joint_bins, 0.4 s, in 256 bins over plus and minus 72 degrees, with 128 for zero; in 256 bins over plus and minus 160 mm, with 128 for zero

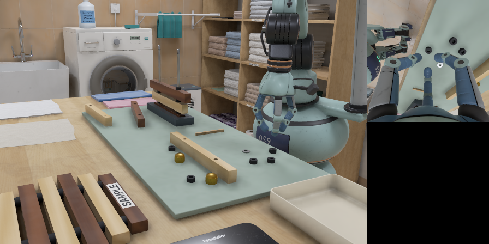R joints -33 11 127 -7 36 54, 297 197 82, 0 -1 -100, 97 -26 0, 31, tips 0 -23 146, 20 12 146, -20 12 146. Torso joints 280. Base. Camera 1039 795 363, -58 -77 -28, -80 60 1

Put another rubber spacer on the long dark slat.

128 130 128 128 126 129 55 128 128 128 128 128 128 128 128 128 128 128 128 128
